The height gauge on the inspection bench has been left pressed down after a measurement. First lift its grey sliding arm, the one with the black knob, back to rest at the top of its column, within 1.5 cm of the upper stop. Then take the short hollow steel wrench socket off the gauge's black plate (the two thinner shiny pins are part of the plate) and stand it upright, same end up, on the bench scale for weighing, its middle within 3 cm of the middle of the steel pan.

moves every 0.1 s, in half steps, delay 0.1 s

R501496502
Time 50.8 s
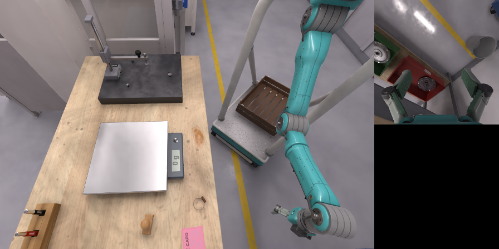C560 R602687248500600500572500431096

R491496510497502503500
R478494520492504507500
R460490535487506511500
R443486551483508517500
R431482564482508520500
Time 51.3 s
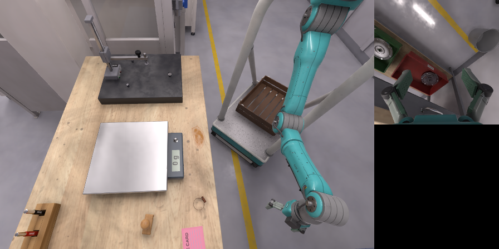C560 R593685255491599491569500428096

R425478573482510520500
R424476575482512520500
R425474577484512519500
R428472580488510518500
R431470581490510517500
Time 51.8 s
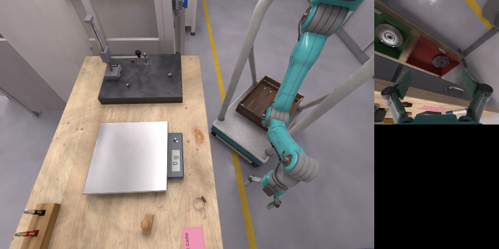C560 R573678276472593477562499422096

R431468581491512516500
R431468581491512514500
R431468581493510514500
R434468582494512513500
R434466582494512511500
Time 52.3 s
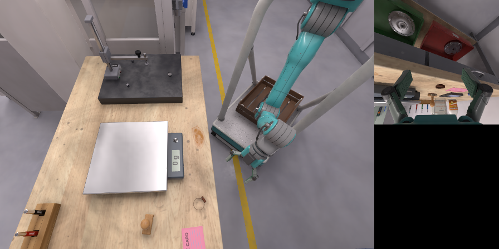C560 R554670298458587473554500416096

R434466584494510511500
R436466583496512510500
R438466583497512510500
R438464583497512510500
R439464584497510510500
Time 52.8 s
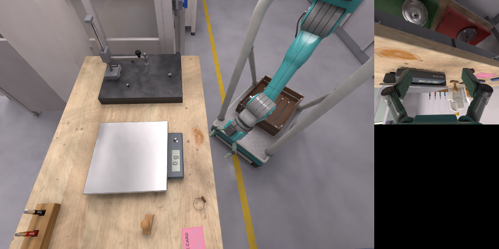C560 R536661321448581473545500411096

R439464584497510508500
R439462584497512508500
R439462584498512507500
R439464584498512505500
R441464586498510505500
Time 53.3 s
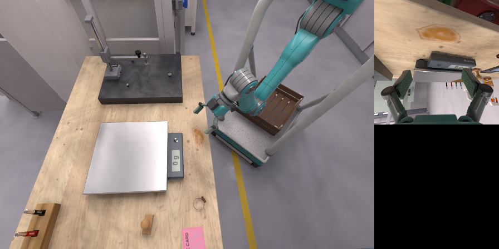C560 R519651344440577476536499407096

R441464586500510506500
R441462584500512506500
R441462586500512504500
R441462586499512503500
R441464586499512503500
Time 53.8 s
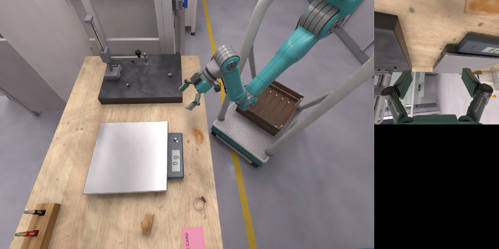C560 R502642368435574482526499403096

R441462586501510504500
R443462585501510502500
R443462585499512503500
R443460585501512502500
R445460584501512502500
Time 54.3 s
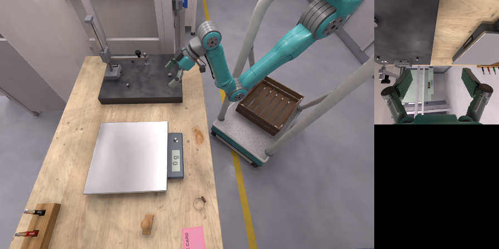C560 R485632391433573489516500401096

R446460586500512500500
R446460586500510500500
R446460586502510499500
R447460583501512497500
R447458583499512498500
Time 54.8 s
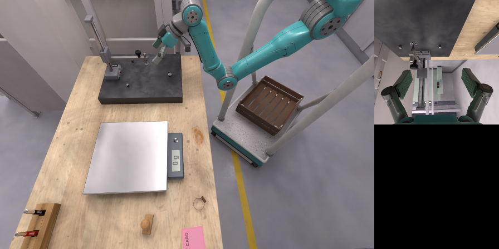C560 R469622415433574496506500400096

R454462574499510498500
R462468562501508497500
R478478541
R494488517
hold
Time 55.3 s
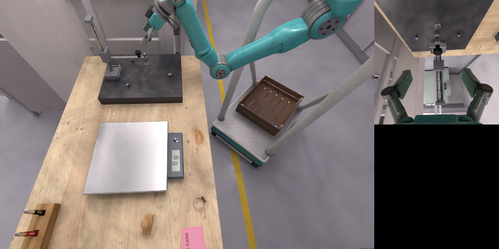C560 R460615429435576500500500400096

hold
R502498499
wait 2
R504494499
hold
R504496500
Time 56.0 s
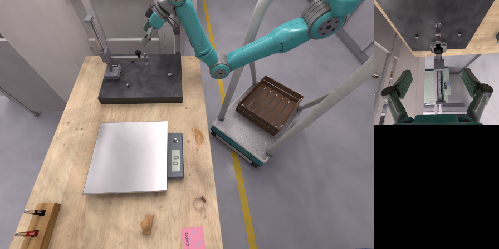C560 R460615428434576500500500400096

hold
hold
R493514498500502500462
R483532496
R474548495
R468556495
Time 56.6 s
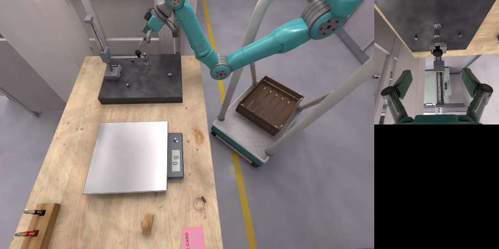C560 R458620428435576500500500400096

R471554497
R478542498
R483534500
R487528501
R494516500
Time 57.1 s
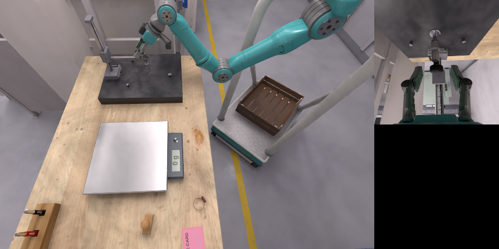C560 R450633427435576500499500400058

hold
hold
R504496500500500500460
R503496501500500500460
R503496501501500502460
hold
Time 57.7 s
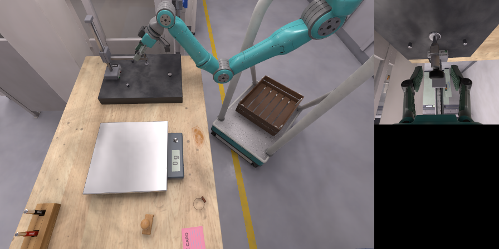C560 R449635427434575501499500400058

hold
R502496499500500500460
R502498499500500500467
hold
hold
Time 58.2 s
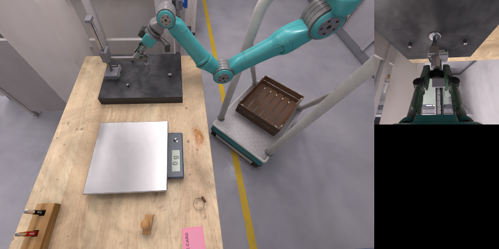C560 R450635427434575501500500400026

hold
R503480501
R503462501
R503436501
R504416500
R504410500
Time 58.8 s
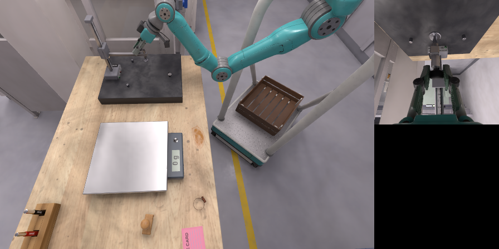C560 R450625427435576501499500400026

R504416500
R504432500499500503500
R504446500
R504456500
R504466500
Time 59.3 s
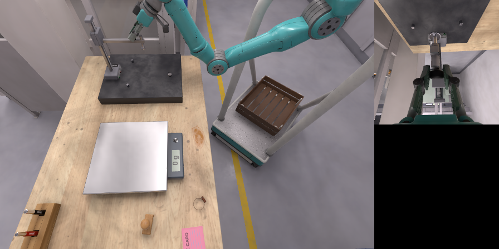C560 R450610427435576501499500400026

R504476500
hold
hold
R503484501499500503536
hold
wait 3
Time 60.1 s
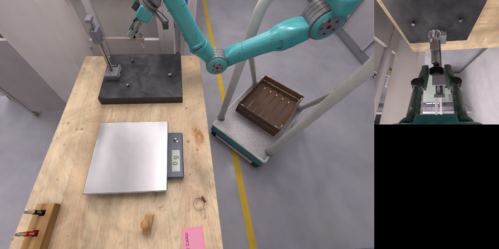C560 R449607427434575500499500400048

hold
hold
hold
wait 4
R504498500
hold
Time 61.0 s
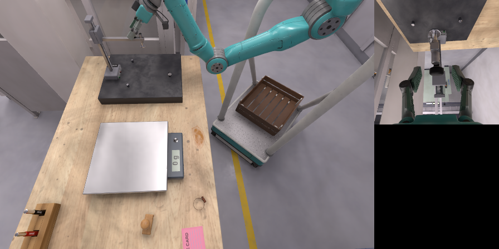C560 R450608427434575500499500400062

hold
hold
R518484502501500502500
R536474503500500506500
R559484502499500509500
R574502503499500509500
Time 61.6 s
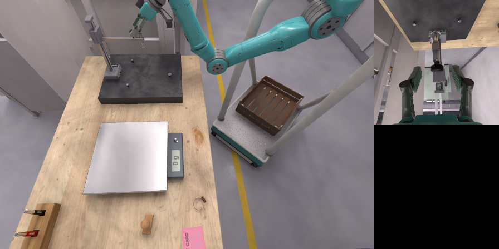C560 R457605427431573500500500400062

R575536500500500506500
R568568499
R561586495
R557590492499500498500
R563588490500500496500
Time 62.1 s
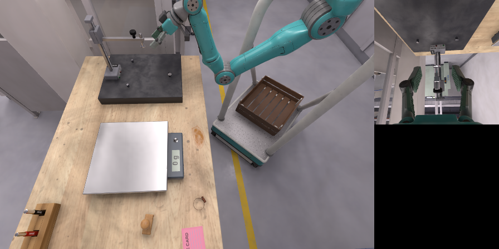C560 R475623426429570500500500400062

R569582490500498494500
R575572488
R577562489500500496500
R572550491
R558536494
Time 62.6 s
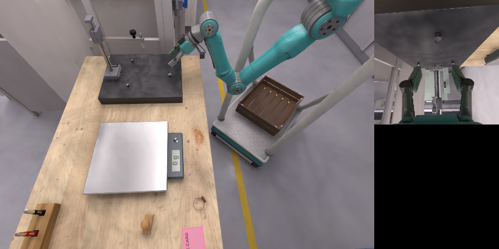C560 R494643424431573500500500400062

R533520498
hold
hold
hold
hold
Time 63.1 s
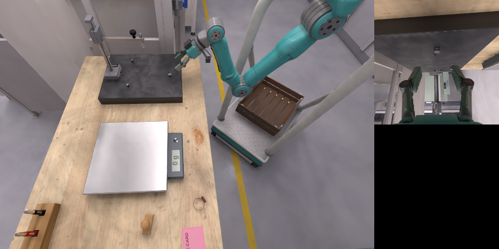C560 R498645423432573500500500400062

hold
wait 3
R490512502500500500492
R478528500
R474540500500498500500
R474544500
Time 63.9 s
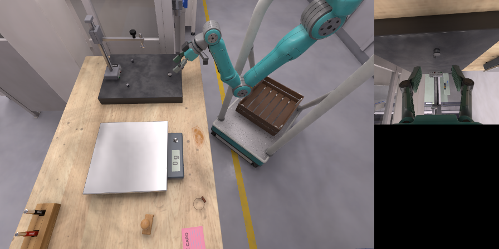C560 R494651423432574500501500400061

R476540499
R478532500
R483526500
R487522501
R494512500
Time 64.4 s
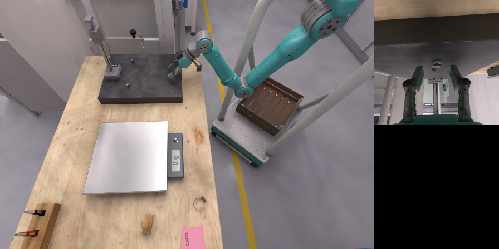C560 R488661423432573499501500400054

hold
hold
R503496501501500502460
R503496501500500500460
R503498501498500501460
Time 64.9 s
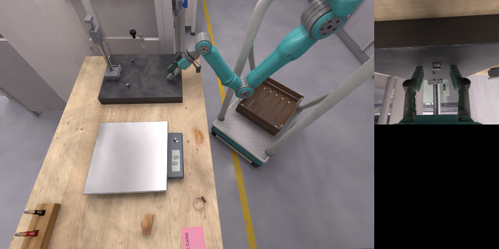C560 R488661423432573500501500400054

R501498502
hold
R503496501500500500460
R503496501500500500472
hold
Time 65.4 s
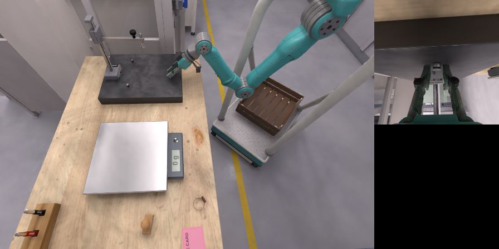C560 R488661423432573499501500400024

hold
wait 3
R502482499
R502464499
R503452501
R503452501
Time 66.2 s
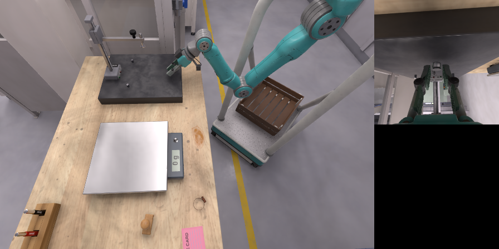C560 R488655423432573499501500400024

R503468501
hold
hold
hold
R495494483500498500500
R489490461500494500500
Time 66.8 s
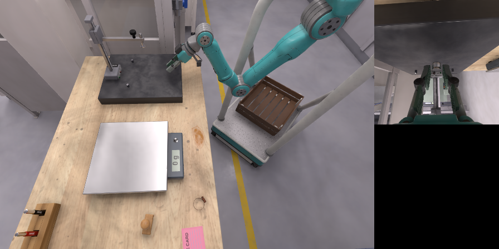C560 R487651422432573499501500400024

R482488438500492500500
R477488421500490500500
R472486408501488502500
R472488401501486502500
R471488400498486501500
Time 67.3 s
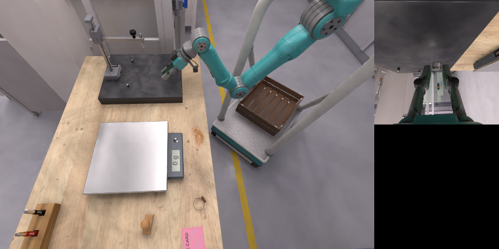C560 R481649402432573493510500401024

R471488400498486501500
R470488398498484501500
R470490398500484500500
R469492400500486500500
R471494400498486501500
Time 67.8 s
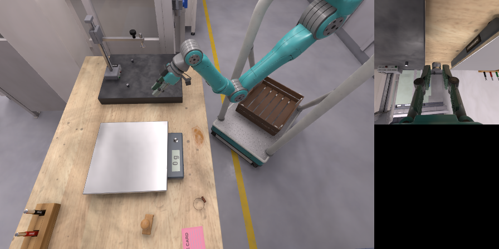C560 R472647373434574484524500403024

R471494400499486503500
R471496400499486503500
R469500400498486501500
R469502400498486501500
R471504400498484501500
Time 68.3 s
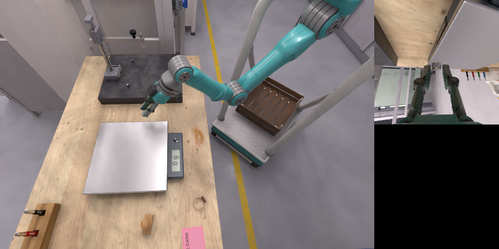C560 R463647345437573476536500407024

R471506400498484501500
R470510402501486502500
R471512406501486502500
R477510419498488501500
R482508438498490501500
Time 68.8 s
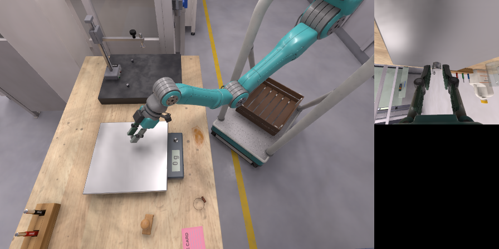C560 R454650318440574468548500412024

R489502468
R498498490
hold
hold
R500510504
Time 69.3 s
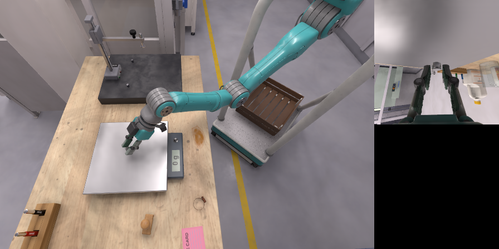C560 R452651311441573465551500414024

R500522504
R501524504
R501520502
R501516502
R501512502
